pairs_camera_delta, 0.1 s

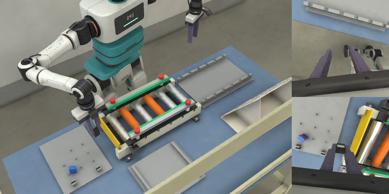R -220 145 1373, 8 68 73, 75 -52 41, 25. L 262 -335 1776, 2 67 74, -55 62 -55, 52. Base. Camera 1248, -2 -68 -74

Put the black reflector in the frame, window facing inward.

R: position x=+50 y=+1 z=-18 rotation rx=-0.7 ry=+2.0 rz=+0.9 grip=-9 | L: position x=+0 y=+0 z=+0 rotation rx=+0.0 ry=-0.1 rz=+0.1 grip=-1 | base forward=+0 left=+0 turn_left=+0.0
